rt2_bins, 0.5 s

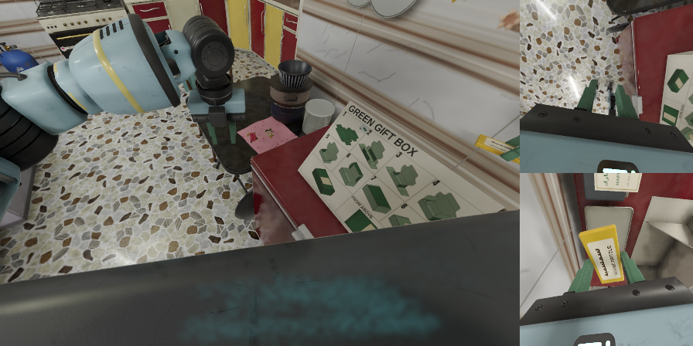R 349 -674 263, 19 12 -97, -60 80 -2, 50. L 478 26 273, 7 2 -100, -5 -100 -2, 34. Base. Head -8 52. Camera 98 -11 605, 61 -9 -79, -14 -99 0

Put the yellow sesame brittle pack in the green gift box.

0 89 182 158 129 129 163 149 128 128 128 128 128 128 176 128 128 128 128 128
